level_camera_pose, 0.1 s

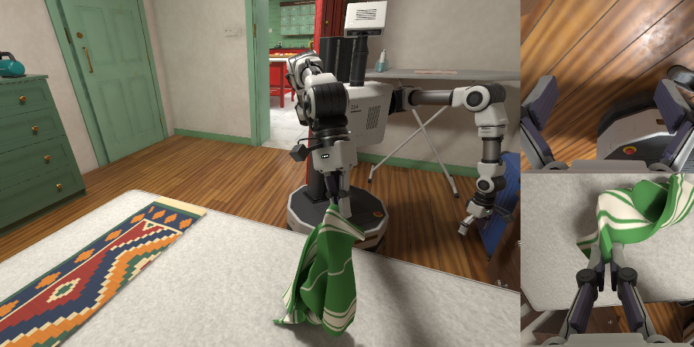R 150 306 439, 9 88 -46, -60 42 68, 5. L 835 715 866, 0 100 0, -94 0 -33, 96. Camera 1122, -1 45 89, 100 3 0
R538577360509588454440542568005 L709679466500600500406500467096

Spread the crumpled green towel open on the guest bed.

R541563360520585452443550565004
